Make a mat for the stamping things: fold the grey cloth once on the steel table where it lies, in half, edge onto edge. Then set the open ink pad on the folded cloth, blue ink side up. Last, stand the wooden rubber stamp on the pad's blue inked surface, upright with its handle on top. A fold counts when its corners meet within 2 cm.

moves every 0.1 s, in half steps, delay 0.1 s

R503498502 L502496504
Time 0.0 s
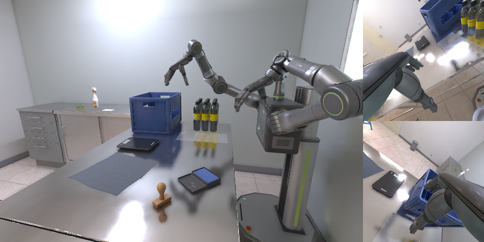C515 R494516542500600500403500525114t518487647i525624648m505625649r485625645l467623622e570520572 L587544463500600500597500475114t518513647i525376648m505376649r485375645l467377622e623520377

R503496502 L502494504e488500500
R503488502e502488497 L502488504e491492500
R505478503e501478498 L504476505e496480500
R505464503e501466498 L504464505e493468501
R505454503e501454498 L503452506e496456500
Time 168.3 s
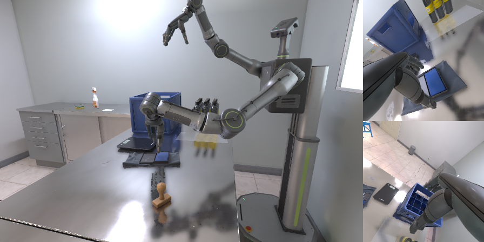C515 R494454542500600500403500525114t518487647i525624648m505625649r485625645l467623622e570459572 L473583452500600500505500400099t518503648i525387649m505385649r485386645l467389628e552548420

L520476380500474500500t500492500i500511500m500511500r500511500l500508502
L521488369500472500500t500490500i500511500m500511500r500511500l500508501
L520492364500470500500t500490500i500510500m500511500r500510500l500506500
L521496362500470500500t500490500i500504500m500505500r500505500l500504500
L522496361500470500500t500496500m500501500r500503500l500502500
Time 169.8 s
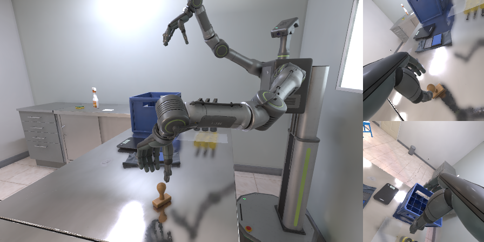C515 R494454541500600500403500525114t518487647i525624648m505625649r485625645l467623622e570459572 L482579380500600501555501417060t518483648i525405649m505405649r485405645l467403630e568529392

L506496497
L506496501
hold
hold
hold
hold
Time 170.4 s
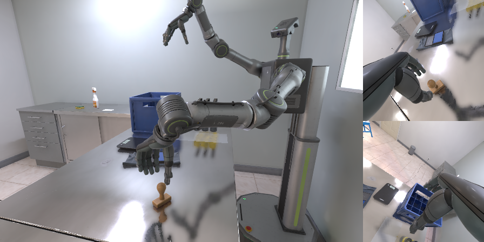C515 R494454541500600500403500525114t518487647i525624648m505625649r485625645l467623622e570459572 L482579378500600500556500417060t518483648i525405649m505405649r485405645l467403630e568528392

hold
L506496506
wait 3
L507506504
L507518504500500500500
L507532504
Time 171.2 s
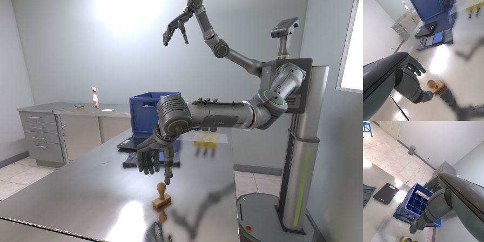C515 R494454542500600500403500525114t518487647i525624648m505625649r485625645l467623622e570459572 L482580378500600500556500417060t518483648i525405649m505405649r485405645l467403630e569529392

L507542504
L507546504
L507544504
L508534502
L507526504
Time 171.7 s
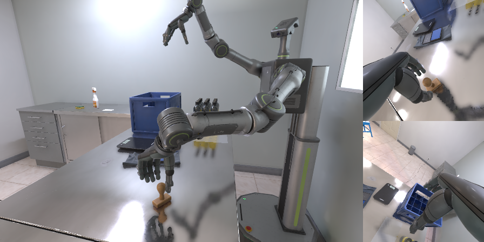C515 R494454541500600500403500525114t518487647i525624648m505625649r485625645l467623622e570459572 L483588378500600500556500417060t518483648i525405649m505405649r485405645l467403630e568533393

hold
hold
hold
hold
Lt500499500i500502500m500502500r500502500l500502500
L505496503t500495500i500505500m500505500r500505500l500505500
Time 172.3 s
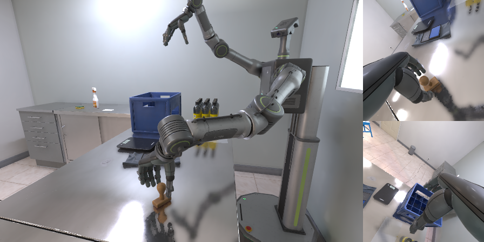C515 R494454542500600500403500525114t518487647i525624648m505625649r485625645l467623622e570459572 L483591378500600500556500417060t518483648i525405649m505405649r485405645l467403630e568534394

Lt500492500i500509500m500509500r500508500l500509500
Lt500489500i500510500m500510500r500510500l500510500
L505496503t500489500i500511500m500511500r500511500l500511500
Lt500489500i500511500m500511500r500511500l500511500
Lt499489500i500511500m500511500r500511500l500510500
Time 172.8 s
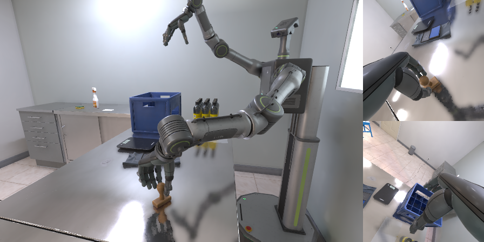C515 R494454542500600500403500525114t518487647i525624648m505625649r485625645l467623622e570459572 L483591378500600500556500417031t518469649i525420650m505420649r485420645l467418630e568534394

Lt499495500i500506500m500505500r500505500l500505500
Lt500499499i500502499m500500499r500505500l500504500
Lt501492497i500504498m500500499r500504500l500503500
Lt502486496i500507498m500502499
Lt502483495i500509497m500504498
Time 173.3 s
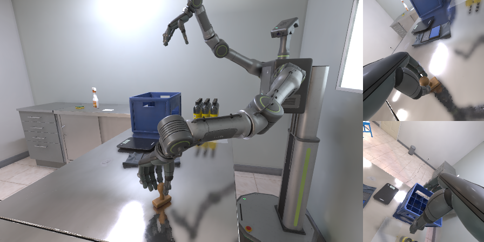C515 R494454541500600500403500525114t518487647i525624648m505625649r485625645l467623622e570459572 L483591378500600500556500417024t518465648i525423649m505424649r485429645l467426630e567534394

Li500510497
Li499512497m500505498r500501500l500501500
hold
hold
L506482510500498500500
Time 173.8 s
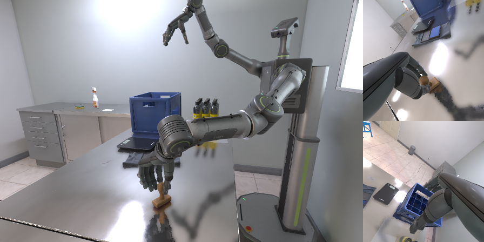C515 R494454541500600500403500525114t518487647i525624648m505625649r485625645l467623622e570459572 L483591378500600500556500417022t518464647i525423650m504425648r485430645l467427630e568534394

L504468518500496500500
L502448533500492500500
L500436548500488500500
L500436569500482500500
L496444588500476500500
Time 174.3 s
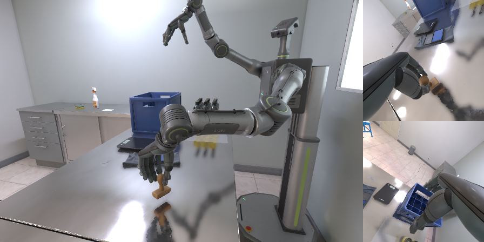C515 R494454541500600500403500525114t518487647i525624648m505625649r485625645l467623622e570459572 L482583384500600499561499421022t518464647i525423650m504425648r485430645l467427630e574534389

L495462610502472501500
L493476625502468501500
L492488636503466502500
L492494640503464502500
L491496642503464502500
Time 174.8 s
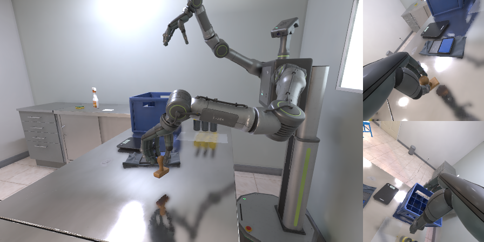C515 R494454542500600500403500525114t518487647i525624648m505625649r485625645l467623622e570459572 L480578408501600499577499436022t518464647i525423650m504425648r485430645l467427630e580539386

L491496642501462503500
L488494643501462503500
L488494643501462503500
L489494641502464501500
L489496636502464501500
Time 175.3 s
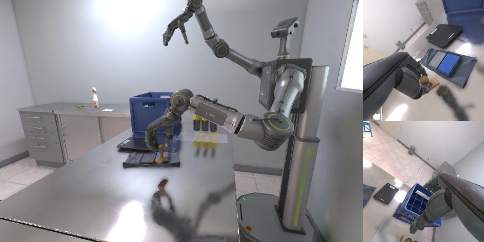C515 R494454542500600500403500525114t518487647i525624648m505625649r485625645l467623622e570459572 L478579435500600499591499457022t518464647i525423650m504425648r485430645l467427630e576551396

L489500629502466501500
L490506619502468501500
L493516597502474501500
L496524576500482500500
L500532548500488500500
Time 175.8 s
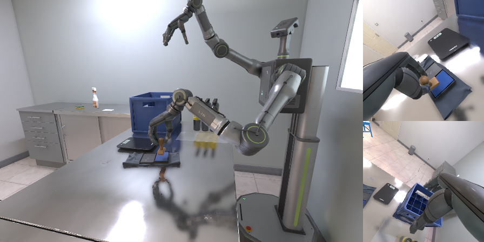C515 R494454542500600500403500525114t518487647i525624648m505625649r485625645l467623622e570459572 L475581457500600501597500477022t518464647i525423650m504425648r485430645l467427630e568565414

L500532528
L502528513
L502520504
L503512502t501487497
hold
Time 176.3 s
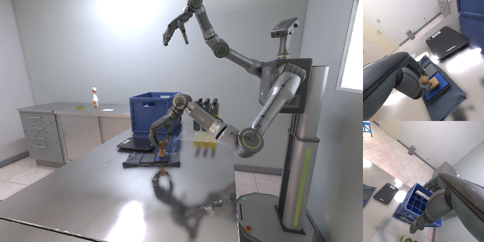C515 R494454541500600500403500525114t518487647i525624648m505625649r485625645l467623622e570459572 L475587460500600501598500479022t518464647i525423650m504425648r485430645l467427630e568570419

hold
hold
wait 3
L501498498
hold
hold
